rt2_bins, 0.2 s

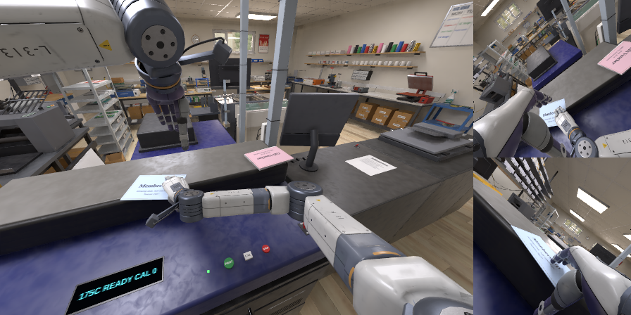R 639 57 -10, 51 16 -85, 80 28 53, 95, tips 15 -12 123, 21 93 127, 4 104 126, -13 107 122, -28 104 103. L 520 -30 287, 0 0 -100, -100 0 0, 96, tips 15 12 123, 21 -106 124, 4 -106 125, -13 -107 122, -28 -104 102. Base. Head -20 32. Camera 134 -31 446, 80 -29 -53, -34 -94 0

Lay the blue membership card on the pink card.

0 126 129 129 128 124 123 3 128 128 128 128 128 128 128 128 128 128 128 128 128 128 128 128 128 128 128 128 128 0 128 128 128 128 128 128 128 128 128 128 128 128 128 128 128 128 128 128 128 128
